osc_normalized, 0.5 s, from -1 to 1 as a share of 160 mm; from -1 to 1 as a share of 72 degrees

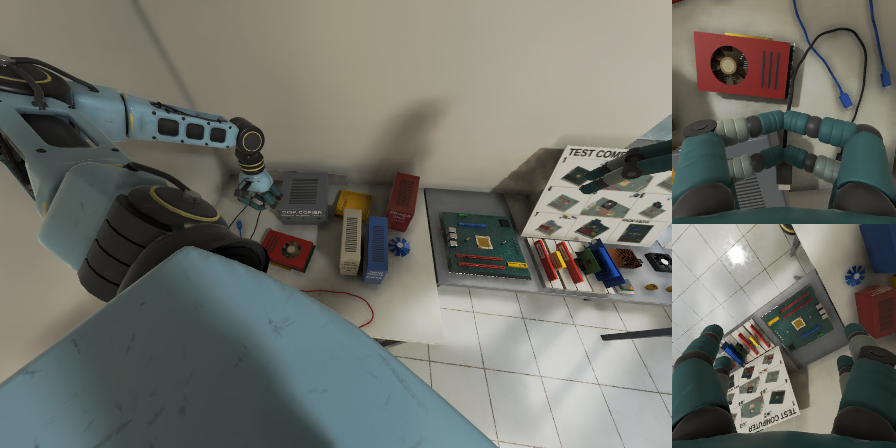R 554 -173 426, 0 0 -100, 0 100 0, 112, tips 19 -66 131, 19 66 131, -19 66 131, -19 -66 131. L 267 468 144, -19 -9 -98, -46 89 1, 0, tips 19 5 108, 19 -5 108, -19 -6 108, -19 6 109. Base. Head 40 58. Camera 106 46 689, 40 34 -85, 64 -77 0

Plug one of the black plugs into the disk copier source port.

[-0.001, -0.002, 0.000, 0.000, 0.000, 0.000, -1.00, 0.000, 0.000, 0.000, 0.000, 0.000, 0.000, 0.000, 0.000, 0.000, 0.000, 0.000, 0.000, -0.144, -0.417, -0.376, -0.010, 0.017, 0.105, 0.99, 0.000, -0.007, -0.006, 0.000, 0.007, -0.013, 0.000, 0.007, -0.013, 0.000, -0.013, -0.012, 0.000, 0.000, 0.000, 0.000, 0.000]
